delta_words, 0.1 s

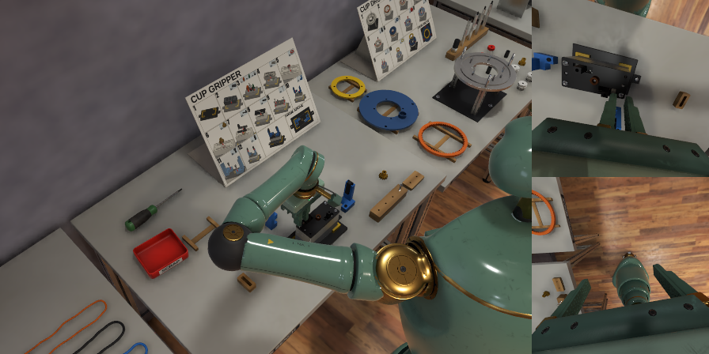R 756 952 880, 0 100 -1, 82 0 -57, 110. L 89 1065 761, 0 100 0, -70 0 -71, 15. Base. Camera 1184, 0 76 65, 100 0 0

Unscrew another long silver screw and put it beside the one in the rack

R right 0 L left 1 down 10 B500500500
